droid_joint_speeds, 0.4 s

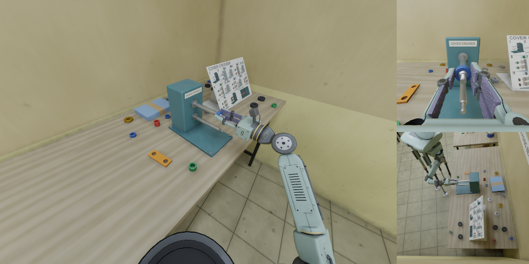R joints 104 57 -65 117 121 -49 139, 682 -207 171, 81 58 0, 58 -81 0, 32. Torso joints 590. Base. Head -12 40. Camera 239 -17 479, 75 -15 -64, -20 -98 0

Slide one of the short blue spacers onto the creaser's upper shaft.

[-0.05, 0.02, -0.01, 0.00, -0.04, 0.05, 0.02, 0.82, 0.000, 0.000, 0.000, 0.000, 0.00, 0.00]
